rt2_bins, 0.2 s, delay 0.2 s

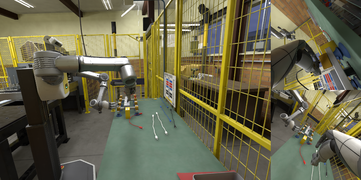R 549 -451 1128, 11 28 -96, 34 89 30, 12, tips 16 31 122, 18 71 124, 7 47 80, -11 43 72. L 545 -71 956, 100 4 -4, -5 99 -11, 4, tips 17 -31 122, 20 -54 123, 7 -48 68, -11 -47 60. Base. Camera 330 -1264 1369, 30 93 -22, 95 -31 -4

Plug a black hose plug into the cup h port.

0 128 128 128 128 128 128 225 128 128 128 128 128 128 128 128 128 128 128 128 128 128 128 128 128 128 255 128 128 128 128 128 128 128 128 128 128 128 128 128 128 128
